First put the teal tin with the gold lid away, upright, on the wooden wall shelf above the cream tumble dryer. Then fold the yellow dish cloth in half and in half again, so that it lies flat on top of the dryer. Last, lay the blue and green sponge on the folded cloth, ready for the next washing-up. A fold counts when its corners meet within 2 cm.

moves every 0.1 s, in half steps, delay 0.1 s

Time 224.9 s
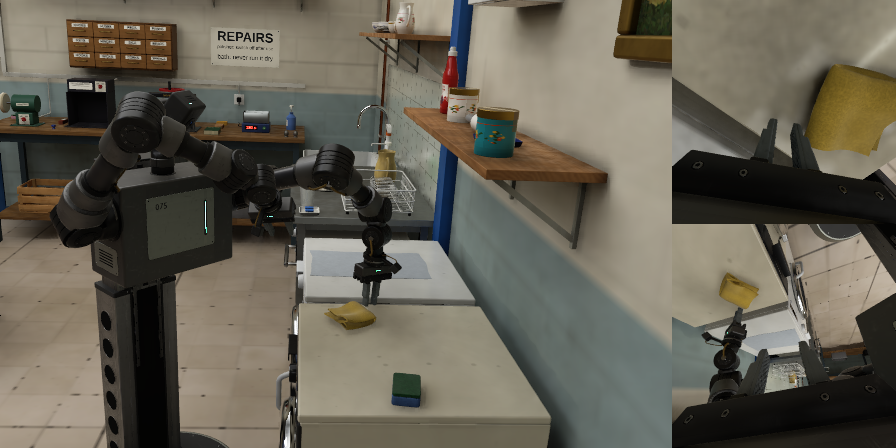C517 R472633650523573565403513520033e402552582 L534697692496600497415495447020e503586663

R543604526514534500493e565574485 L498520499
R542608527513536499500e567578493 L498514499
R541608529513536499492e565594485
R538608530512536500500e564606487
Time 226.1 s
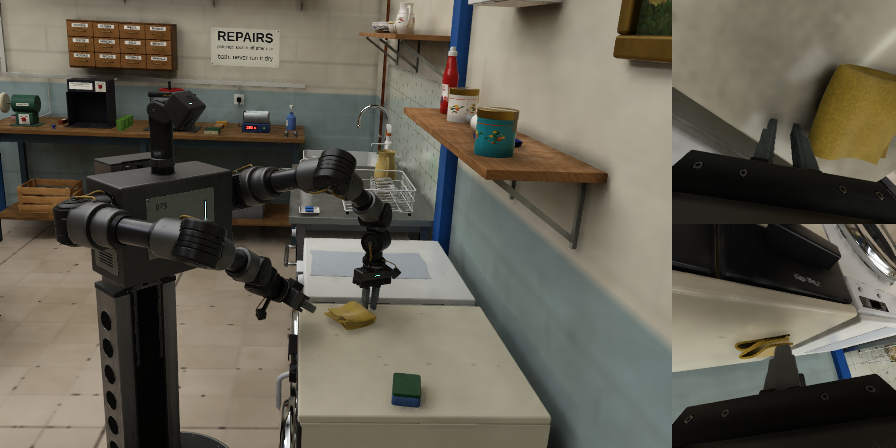C517 R493691666564559549439500579000e430613579 L534700692496600497415495447020e503588663

R520528513e504548512
R513514509e501528506
R505504503e498514499
hold
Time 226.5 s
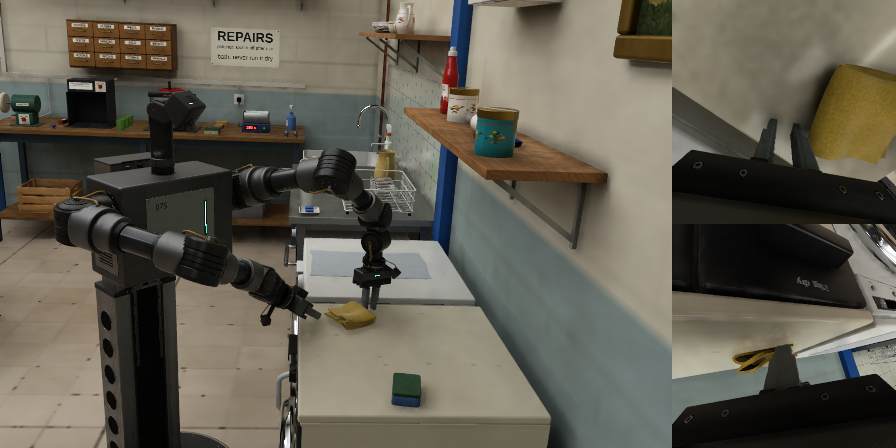C517 R496696669565559548441500581000e431625581 L534700692496600497415495447020e503588663

hold
hold
R508504505 L495500497
R516508513 L492500495
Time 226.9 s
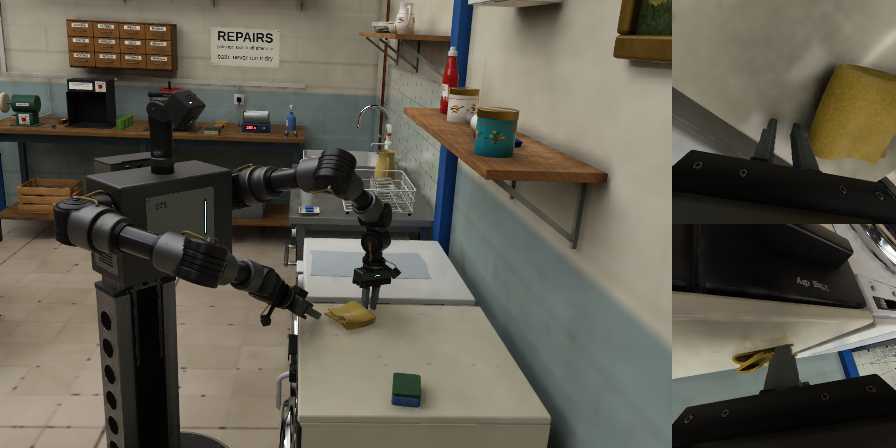C517 R497696669565559548441500581000e431625582 L533700692496600497415495447020e503588663

R518508517
R516506515e505522515
R514504512e499524504
R511502509e499522504
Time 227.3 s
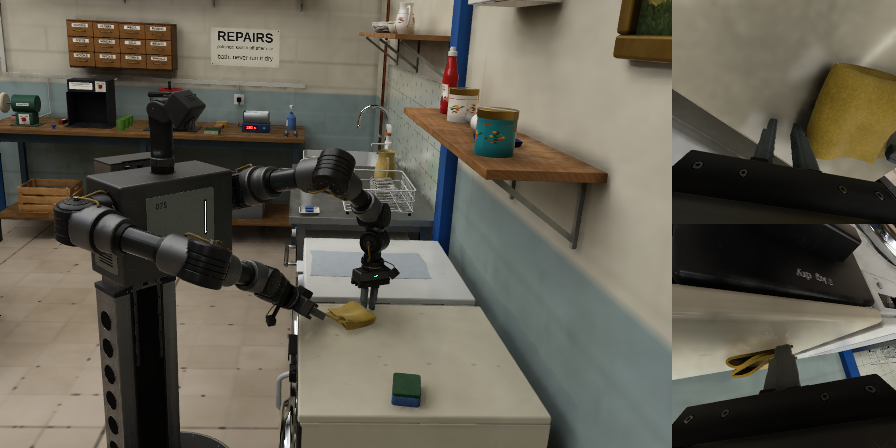C517 R500698672565559548441500581000e432629585 L533700691496600497415495447020e503588662

R509498508e502512508
R509500508
R508498510
R508500510
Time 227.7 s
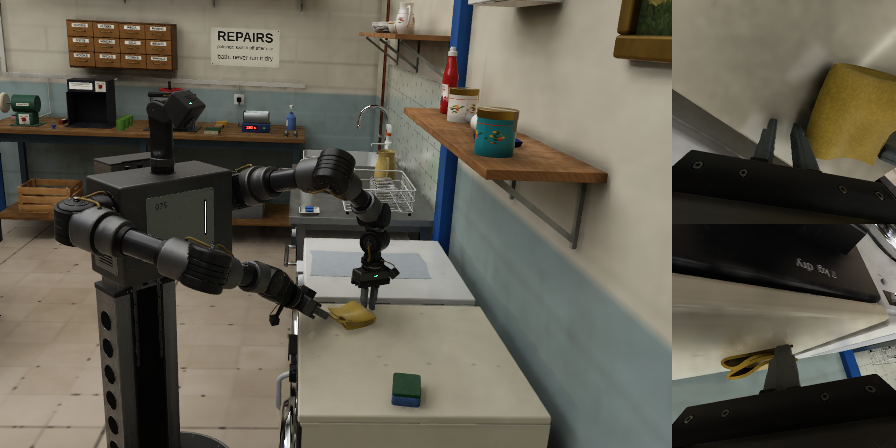C517 R502697673565559548441500581000e433631586 L533700691496600497415495447020e503588662

R511500509
R509500508
hold
hold
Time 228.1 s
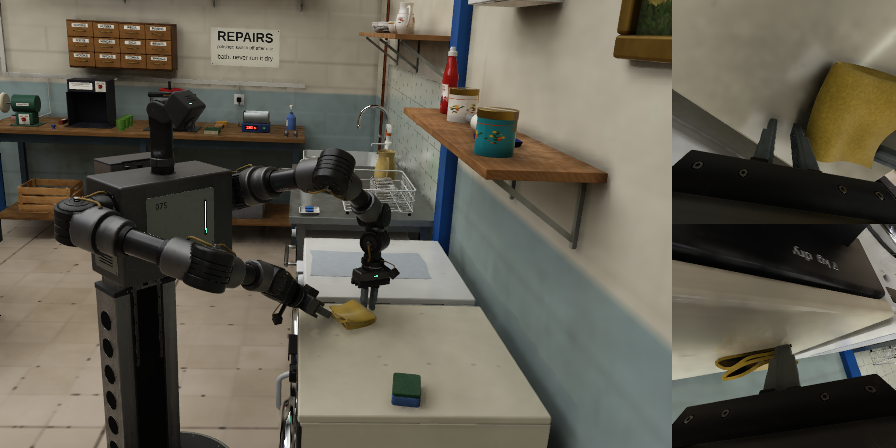C517 R503697675565559548441500581000e433631588 L533700691496600497415495447020e503588662

R500500500
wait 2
R503500502
R504500505
hold
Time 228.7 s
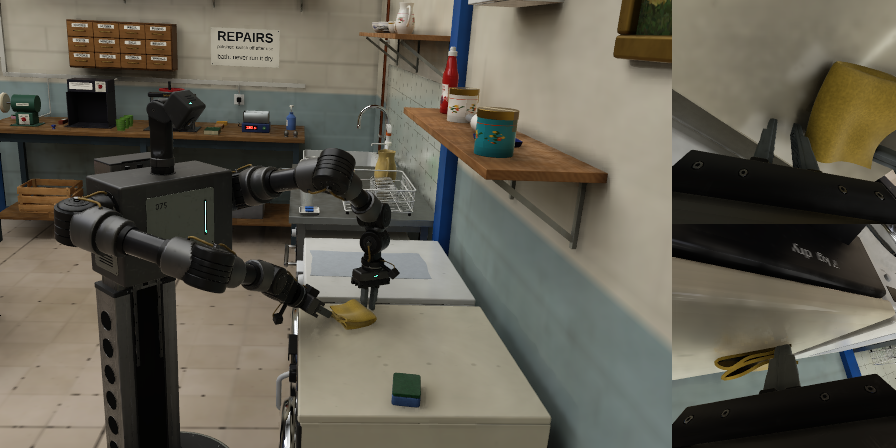C517 R504697675565559548441500581000e434631589 L533700691496600497415495447020e503588662

hold
R493500496
R488500492
R483498489
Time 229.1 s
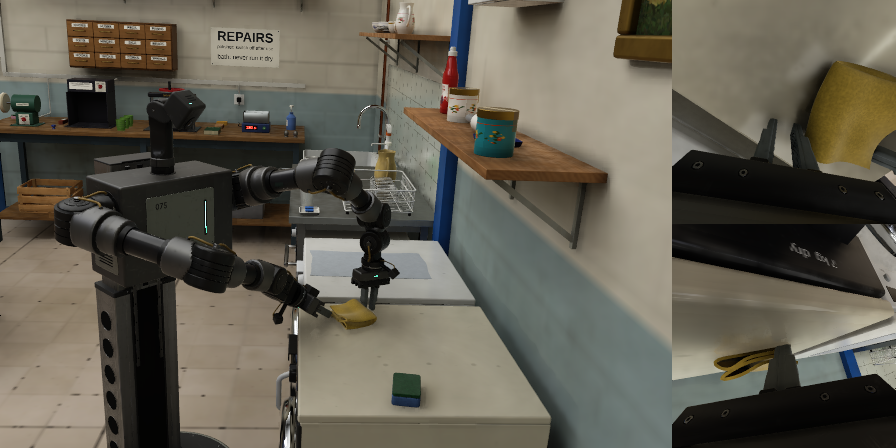C517 R503698675565559548441500581000e433631588 L533700691496600497415495447020e503588662

R482496488
R475494484
R468492479
R468490476
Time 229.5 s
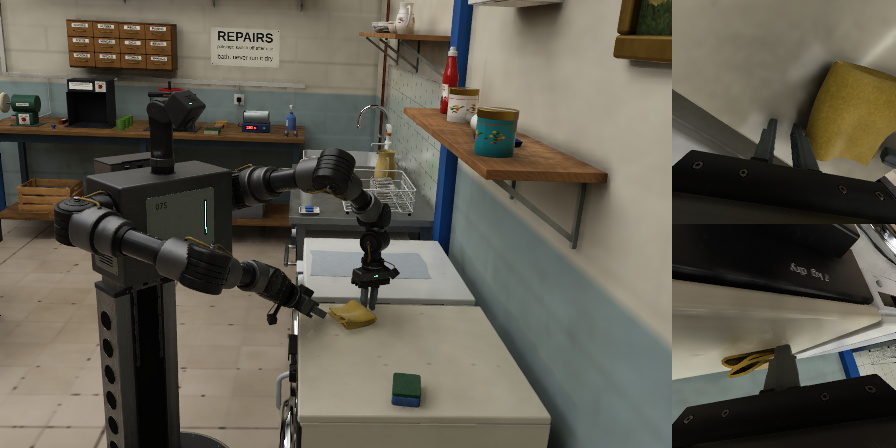C517 R499697672565559548441500581000e432630585 L533700691496600497415495447020e503588662

R473492480
R483496489
R493498496
hold
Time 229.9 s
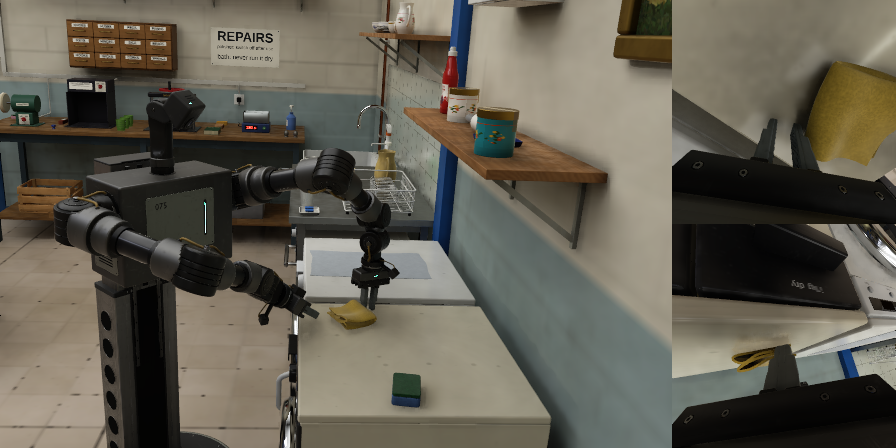C517 R494695669565559548441500581000e430629580 L533700691496600497415495447020e503588662

R500500500
hold
R492498495500500500514 L500490500
R479494484 L505476503
R465488472500500500536 L505458503
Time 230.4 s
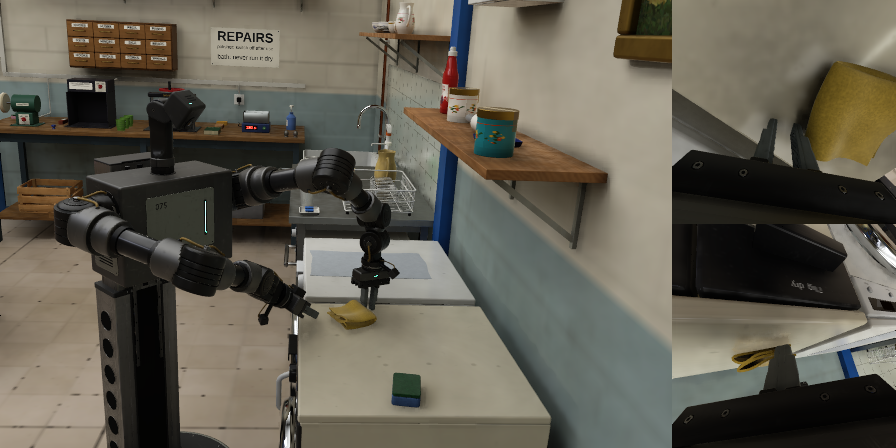C517 R493695668565559548441500581006e429629578 L533699691496600497415495447020e502586663

R454486465e479480460 L502442501
R449484461500500500529 L505438482497504498506
R447484460 L514446449489510498500
R449484461500500500528 L523466417482514495514
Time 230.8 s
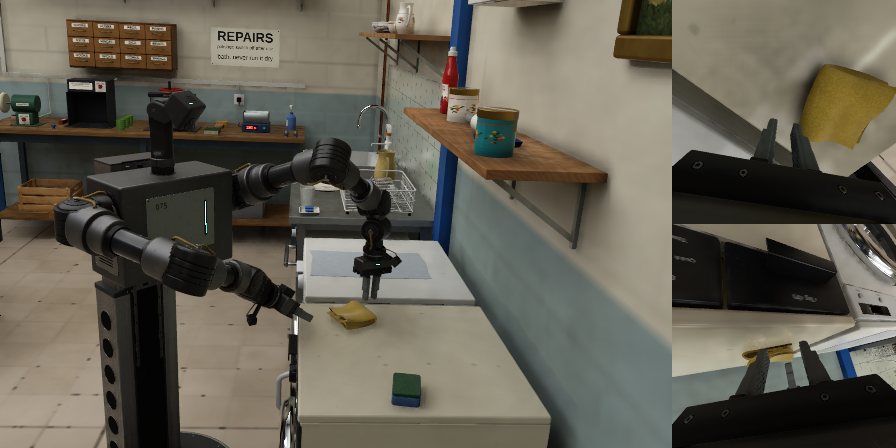C517 R484692661566559548441500581056e424625569 L534688689496600495414495448020e498578663

R450484460 L530484396476516493500
R450484460500500500529 L533496385473518494508e499514487
R450486463 L531496384473518494500e500530478
R455488466500500500518 L530496381471520493509e500534478
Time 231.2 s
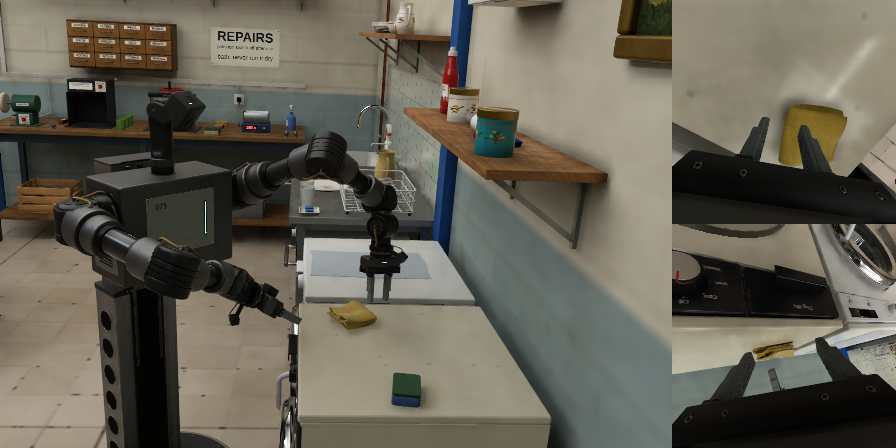C517 R474689653566559547442500581099e416623559 L540684669499598480409490460042e497579661

R463490473 L527496379469520492500
R476492482 L527494379469520492508
R490496493 L528492382472518491500e507530490
L525490382472518491509e508536488
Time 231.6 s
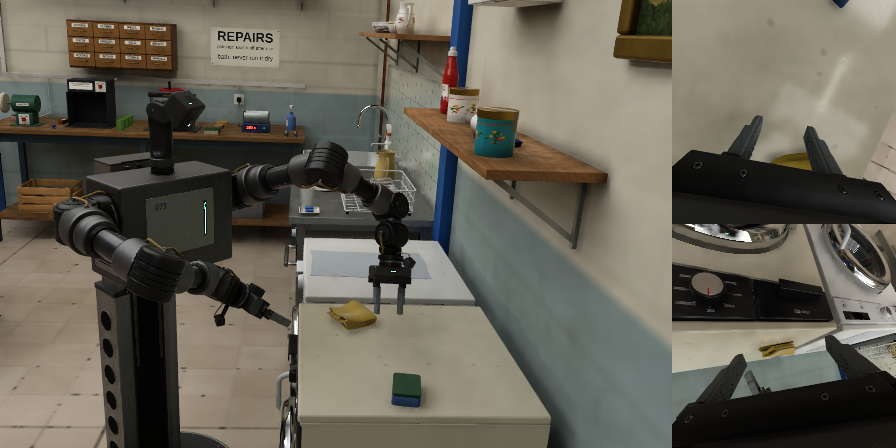C517 R467687648566559547442500581110e412622555 L546683644499592461404489475059e498585659

L520492382469520492500
L519488381468520491509e516536501
L516486381468520491500e516544498
L514484380468520491509e517550499
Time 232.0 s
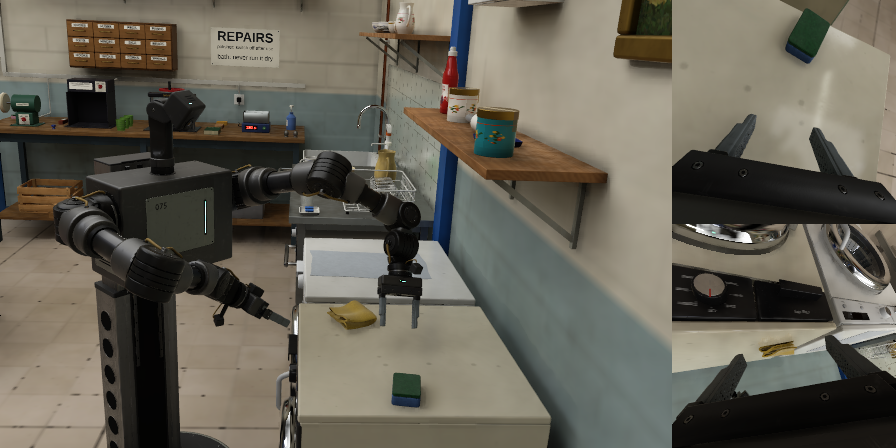C517 R467687648566559547442500581110e412622555 L550681624498584446401491489077e500590658

L510484382465520491500e516558501
L508482393468518491506e516558501
L502484410471516493500e513556502
L502484432476514493503e513548506
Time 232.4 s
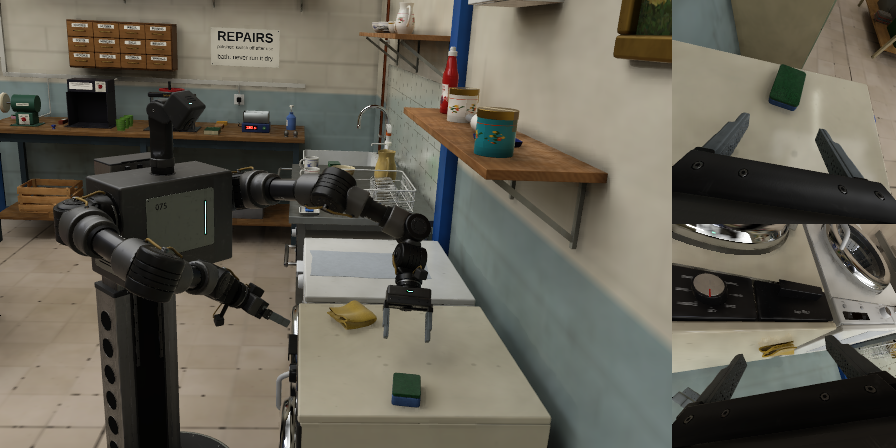C517 R467687648566559547442500581110e412622555 L552677598493570428400496506092e504604658

L499490454482510495500
L499494473489506498500
L499498487
hold
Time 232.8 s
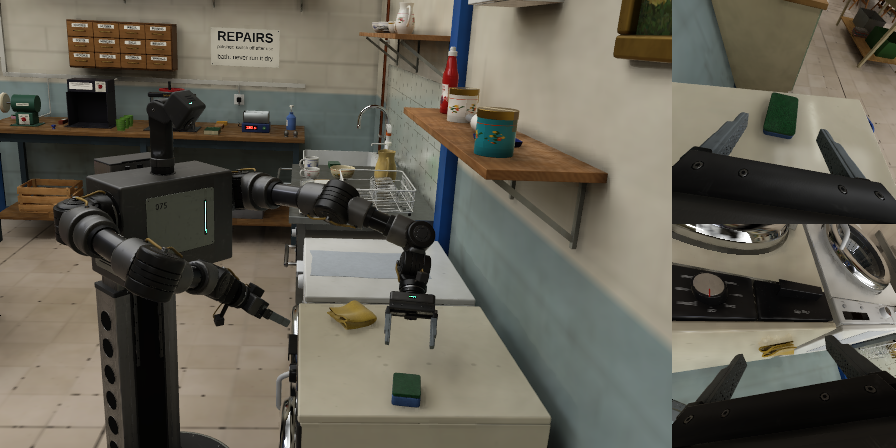C517 R467687648566559547441500581110e412622555 L551676589490562422401500512095e506609659

L500500500498500499500
hold
hold
L500510488
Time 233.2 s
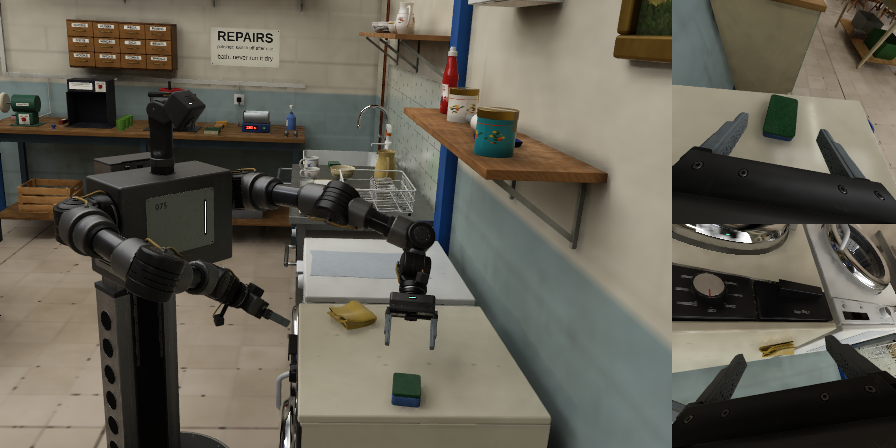C517 R467687648566559547442500581110e412622555 L552676589490562422401500513095e506609659

L499522473e494536494
L495538456e497560491
L494546448e499568494
L494546448e504572508
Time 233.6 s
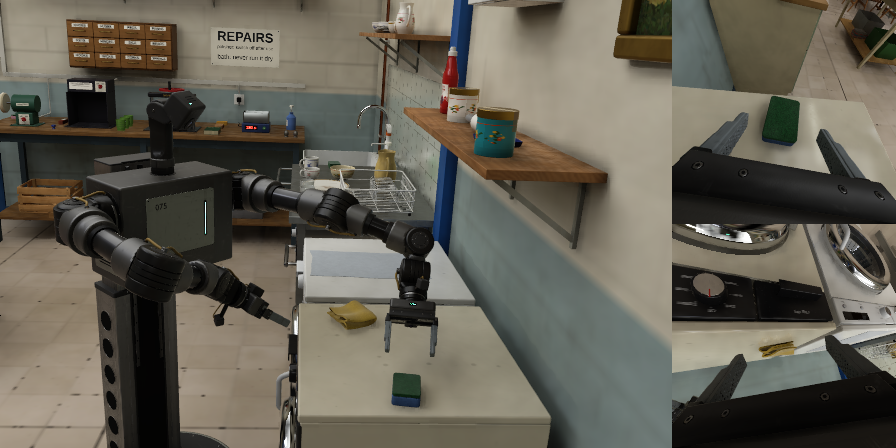C517 R467687648566559547442500581110e412622555 L551680585490562422401500512095e506615658

L495544456
L503538466498496499500
L504532476498496499500e507544522
L497530479e489520491
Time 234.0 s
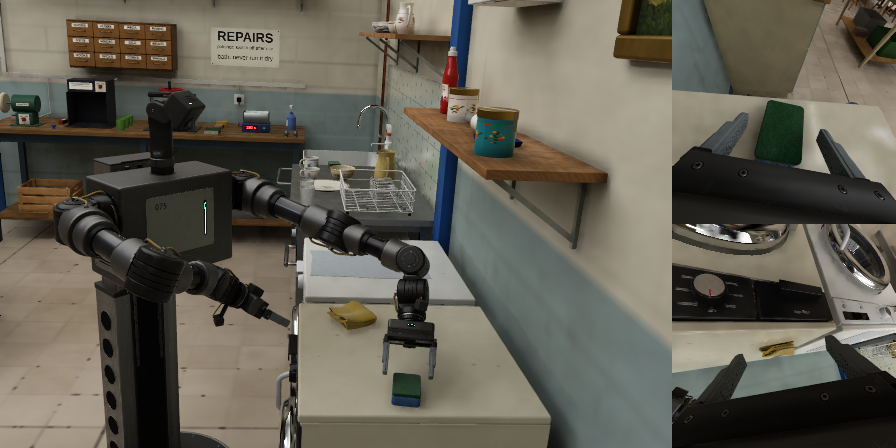C517 R467687648566559547442500581110e412622555 L551689575491562422401500511095e509632664

L488530482500504500500e483512479
L498528489e485514486
L499524497e492514495
hold
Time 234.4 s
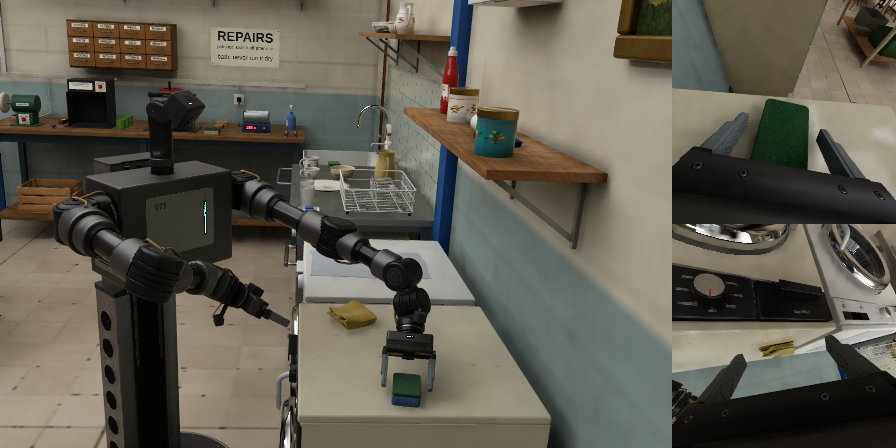C517 R467687648566559547442500581110e412622555 L549696572490562422401500513095e506635662

hold
L500498500500500500460
L500498500500500500460
L500500500500500500460
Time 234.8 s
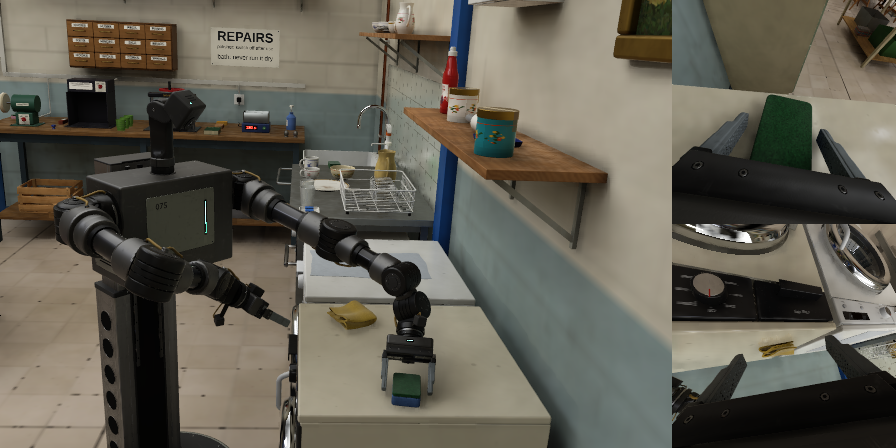C517 R467687648566559547442500581110e412622555 L550696572490562422401500512095e506635661

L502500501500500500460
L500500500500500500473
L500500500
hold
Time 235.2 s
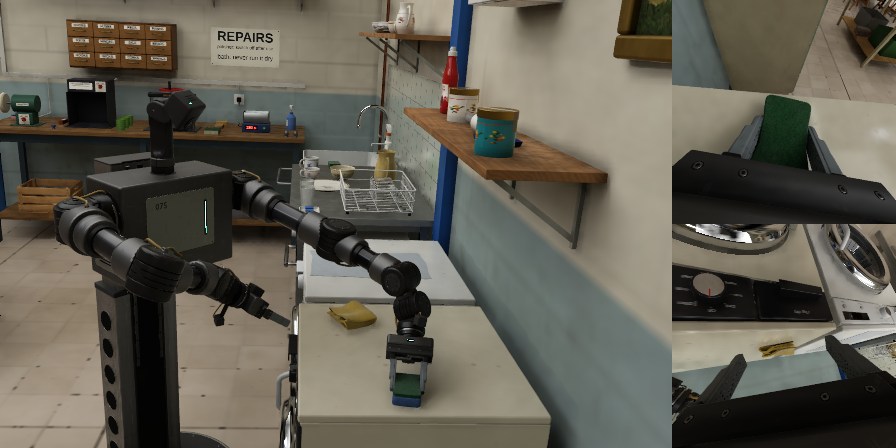C517 R467687648566559547441500581110e412622555 L550696572490561422401500512052e506635662

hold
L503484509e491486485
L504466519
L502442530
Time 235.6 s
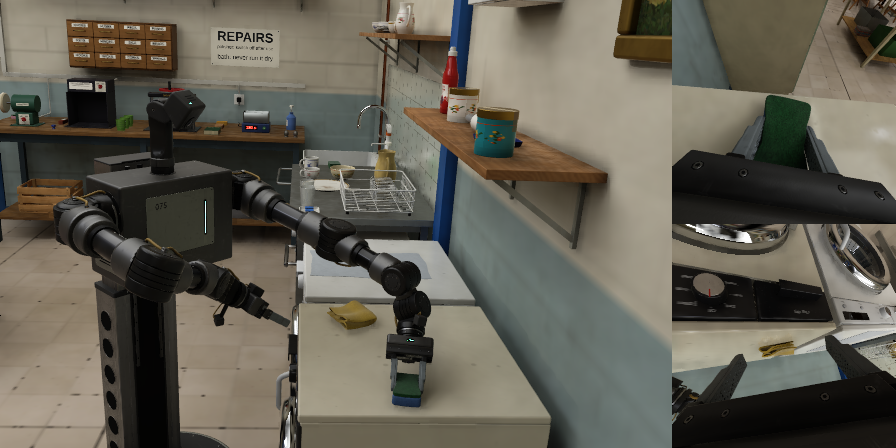C517 R468687648566559547442500581110e412622555 L550694574490561422401500512052e504632659

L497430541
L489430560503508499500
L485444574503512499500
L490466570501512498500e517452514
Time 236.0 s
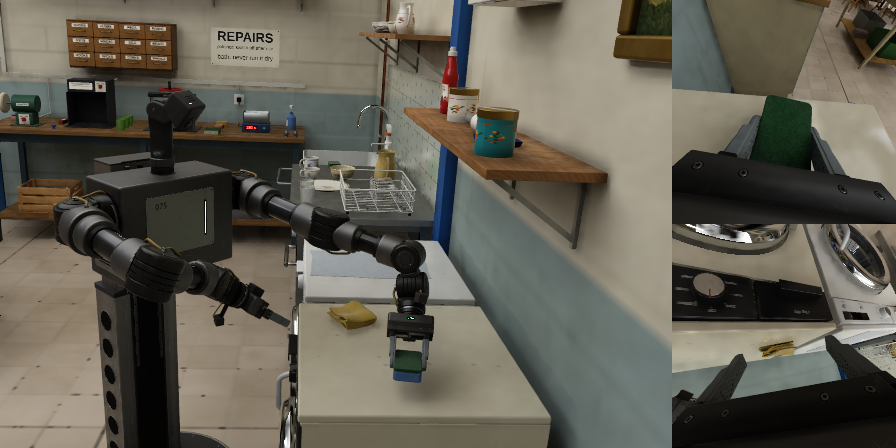C517 R467687648566559547441500581110e412622555 L550683581490562422401501513063e500624653

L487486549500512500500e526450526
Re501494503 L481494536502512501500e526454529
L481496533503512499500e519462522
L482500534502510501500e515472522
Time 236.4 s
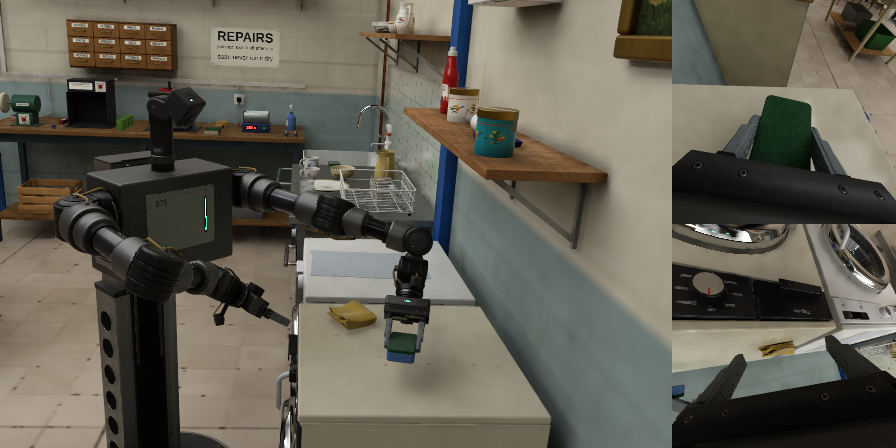C517 R468687648566559547441500581110e412622555 L547679593484563424402501522065e504613657

L485494533502510501500e515468522
L484498547503512499500e518464527
L473498573504520498500e524450540
L463500603504526498500e531444554
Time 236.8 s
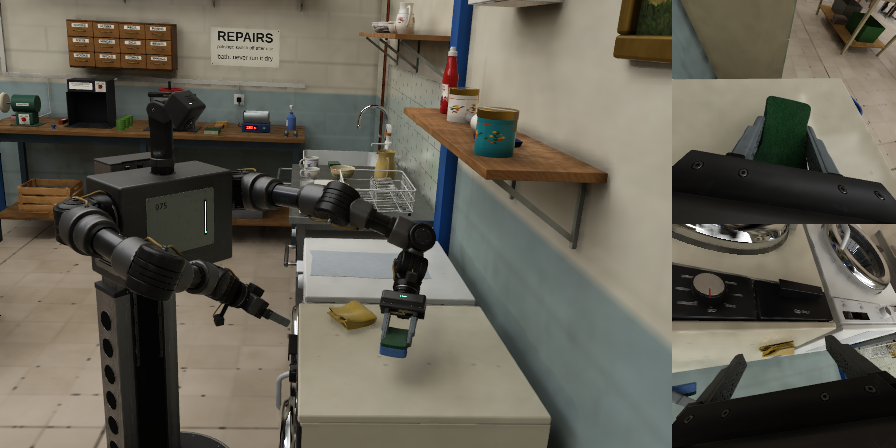C517 R467687648566559547442500581110e412621555 L543679601478564426404502529052e508605662

L456498615504530501500e530444560
L456496617504530501500e527450561
L456498617506532499500e524456559
L457498616504530498500e518462553
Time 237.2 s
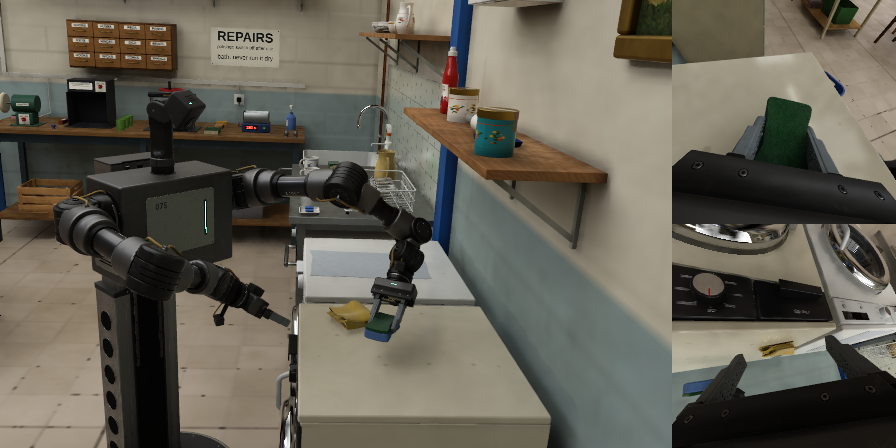C517 R467687648566559547441500581110e412621555 L536679621467565432411502545052e512597671

L459498617504530498500e516468549
L459500617506530499500e515468553
L461500618507530497500e515464558
L461498618506530499500e511462560
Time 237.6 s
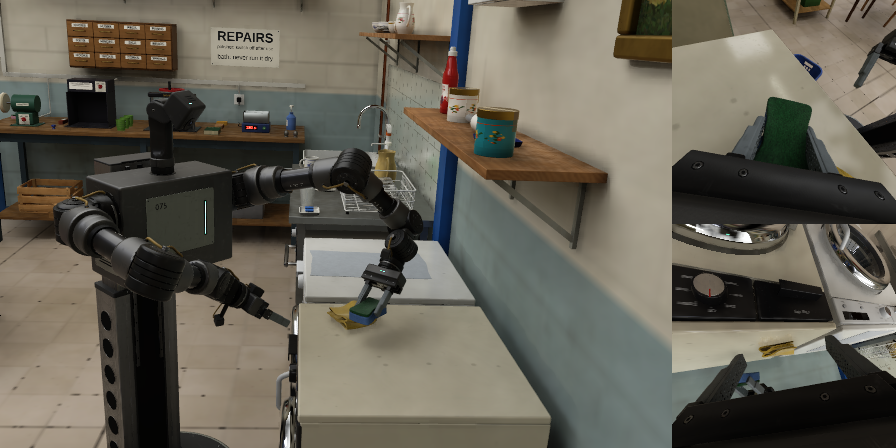C517 R467687648566559547441500581110e412621555 L526678646453568443424502565052e516587684

L462498619506530499500e506462559
L465504608506528499500e505476544
L470512593506526499500e506496520
L478522569503522502500e510518507
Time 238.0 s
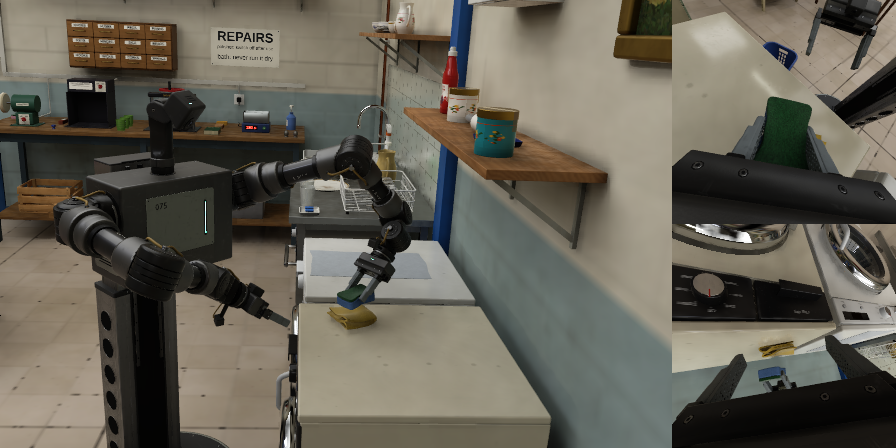C517 R467687648566559547441500581110e412621555 L519678668444569455438501578052e517583693

L490532541501518503500e514532504
L497532519499512504500
hold
hold
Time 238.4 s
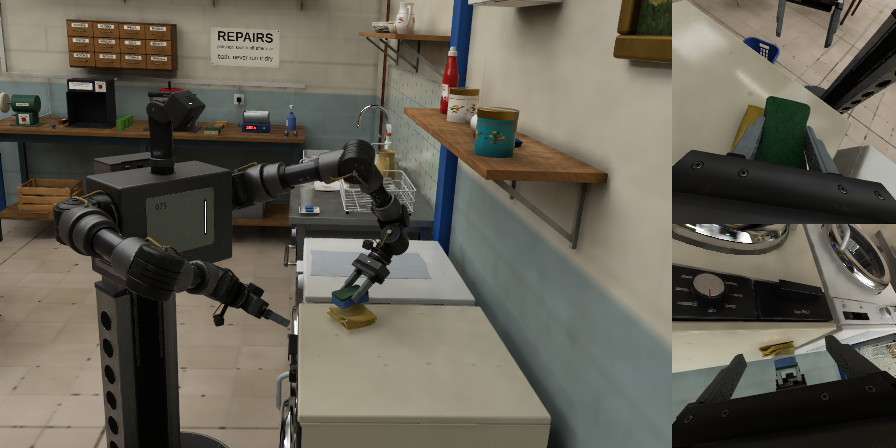C517 R468687648566559547442500581110e412621555 L516684676438568461447500585052e520588695

hold
hold
hold
L500512500
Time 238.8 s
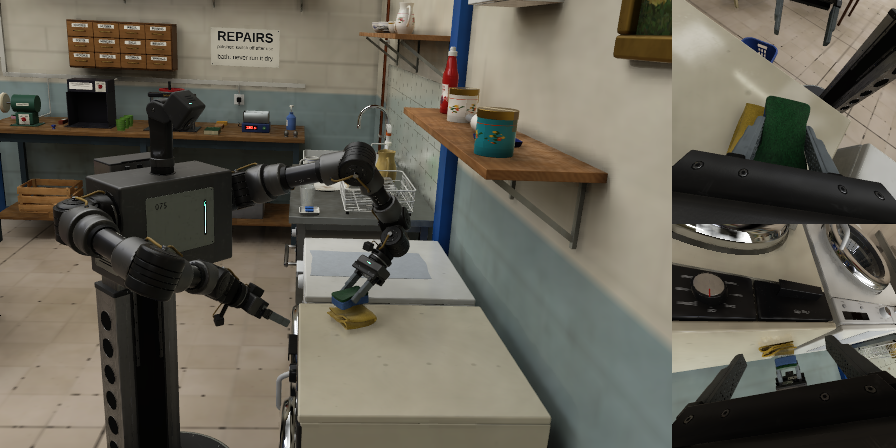C517 R467687648566559547441500581110e412621555 L516684676438568461447500585052e520588694

L500522500
L500528500
L501524498
L500520500
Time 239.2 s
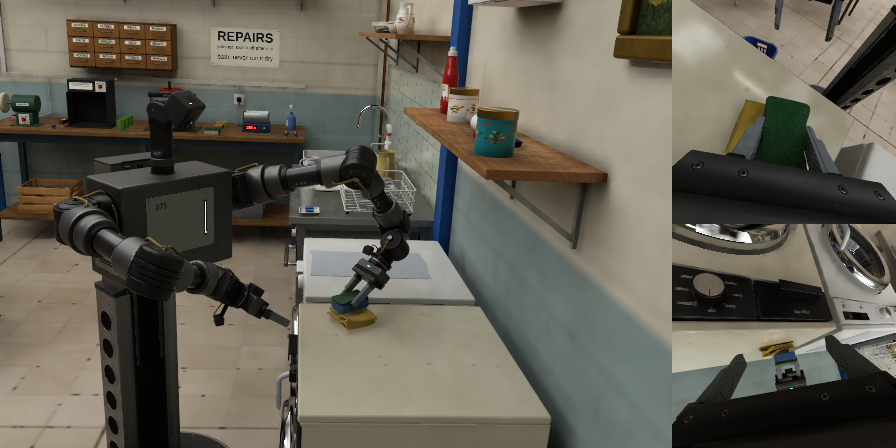C517 R467687648566559547442500581110e412621555 L516688676438568461447500585052e521592694

L500516500500500500532
hold
hold
hold
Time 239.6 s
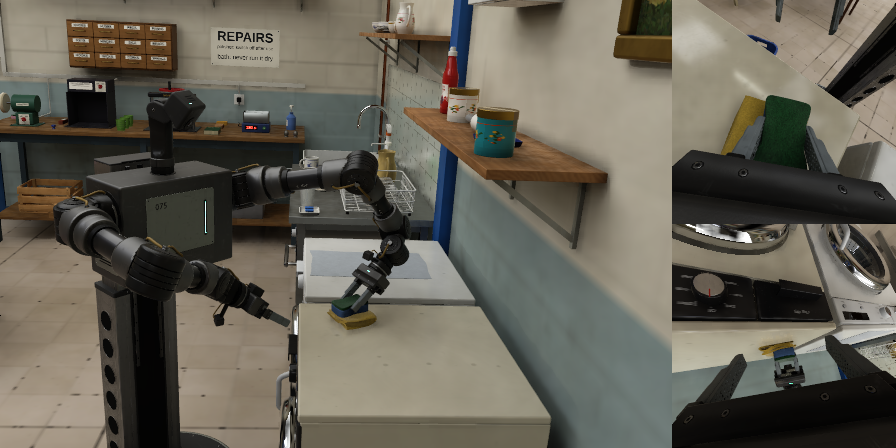C517 R467687648566559547442500581110e412621555 L517691676438568461447500585058e521594694

hold
L500500500
hold
hold
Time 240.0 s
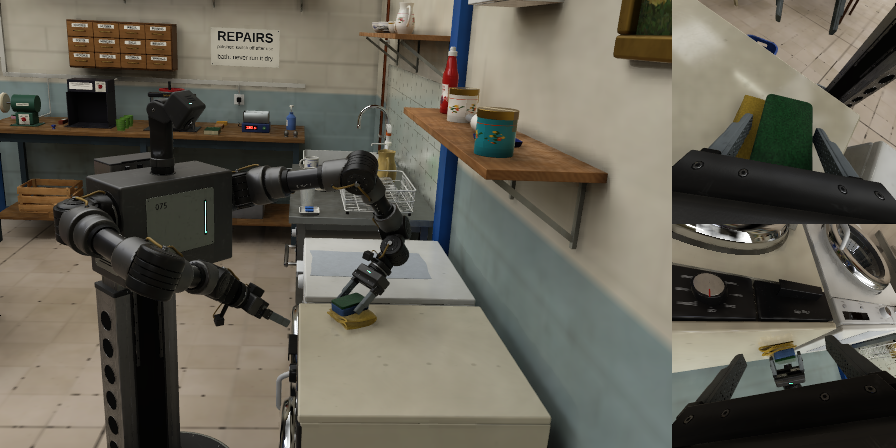C517 R467687648566559547442500581110e412621555 L517691676438568461447500585084e521594694

hold
L503482502
L507462504
L512444508e490452519
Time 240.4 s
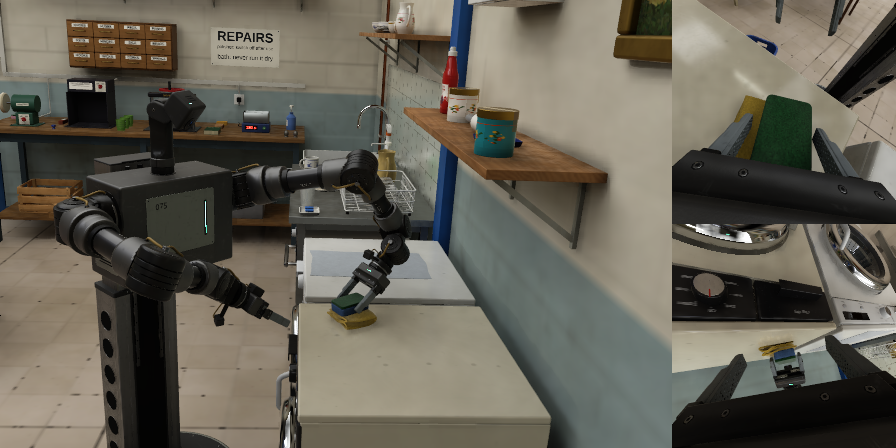C517 R468687648566559547441500581110e412621555 L517688676438568461447500585084e521592695

L515436510501498498512e487438534
L522426514505492492500e475418527
L530420517511488483522e461408508
L532420516513484480500e451408494
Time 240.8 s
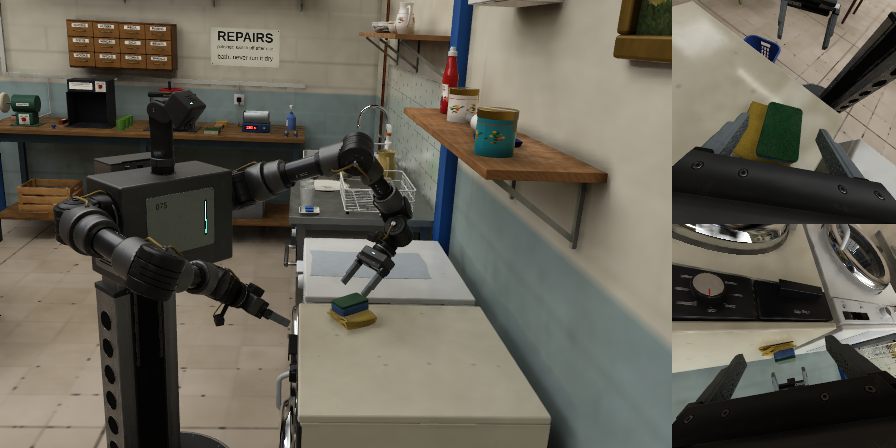C517 R468687648566559547441500581110e412621555 L522673679444573461443500582106e516577699

L529426514515486481504e454422496
L523442513512488486500
L518462509507492490500
L510482507503496495500
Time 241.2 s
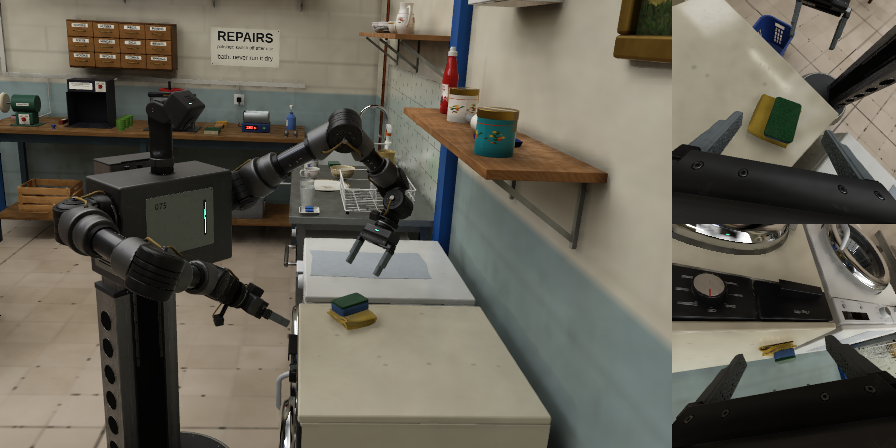C517 R467687648566559547441500581110e412621555 L527661682455581463436500577110e508564699

hold
hold
hold
hold
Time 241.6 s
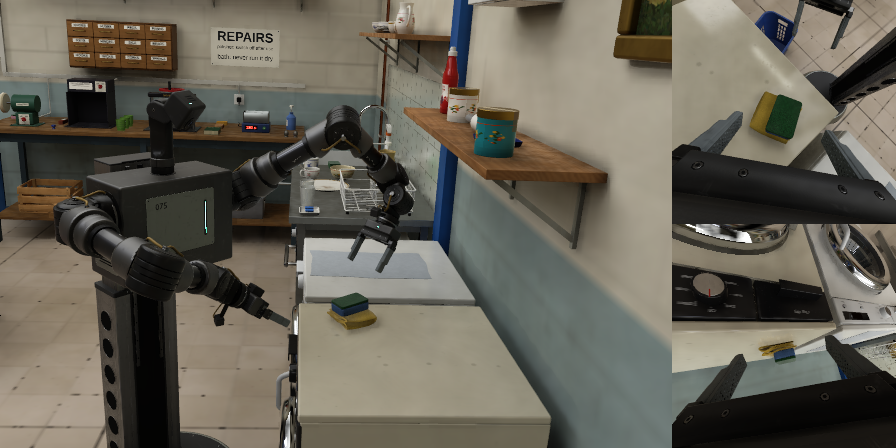C517 R467687648566559547442500581110e412621555 L527661682456582463436500577110e508563699

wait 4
L500498500
hold
hold
hold
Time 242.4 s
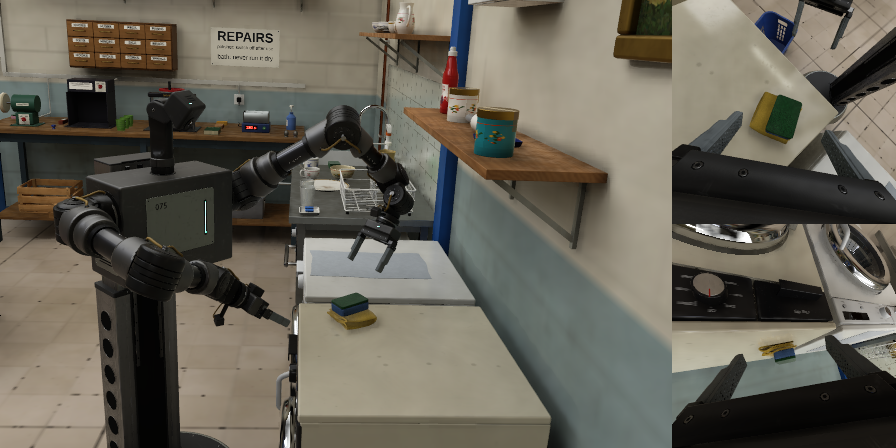C517 R467687648566559547441500581110e412621555 L527660682456582463436500577110e508563699

hold
hold
hold
hold
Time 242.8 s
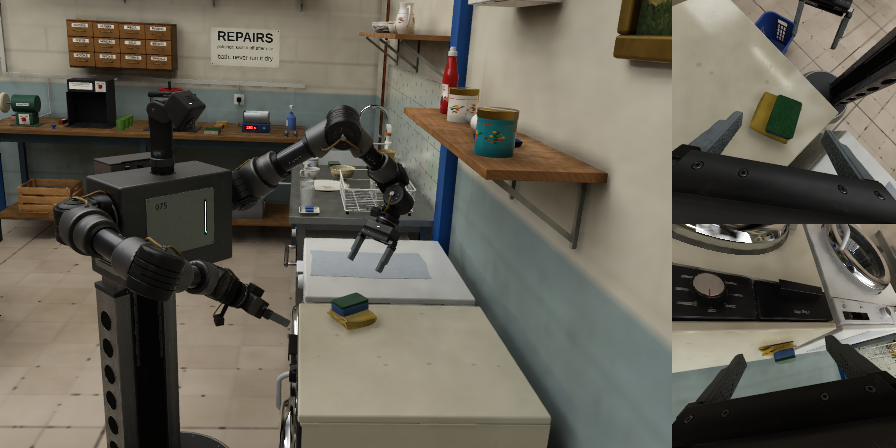C517 R467687648566559547442500581110e412621555 L527660682456582463436500577110e508563699

done
